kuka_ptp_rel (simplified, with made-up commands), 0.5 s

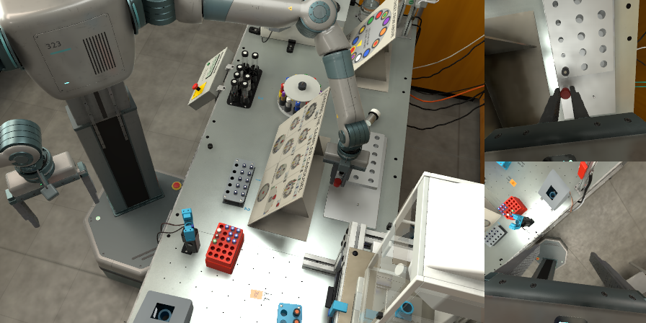R joints 109 41 -96 122 -74 88 -100, 494 -170 1304, 0 0 -100, 0 -100 0, 128. L joints 83 64 -120 75 -82 54 -33, 557 600 957, -1 0 -100, 67 74 -1, 24. Torso joints 940. Base. Camera 1128 -26 2254, -50 24 -83, 44 90 0

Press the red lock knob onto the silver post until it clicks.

R: PTP_REL {A1 0.24, A2 -0.07, A3 0.14, A4 -0.11, A5 0.30, A6 0.18, A7 -0.01}
L: PTP_REL {A1 12.00, A2 9.06, A3 -1.94, A4 7.03, A5 -1.70, A6 9.21, A7 -2.14}
L: GRIP(0.2)
SET_torso({t1 -2.5})
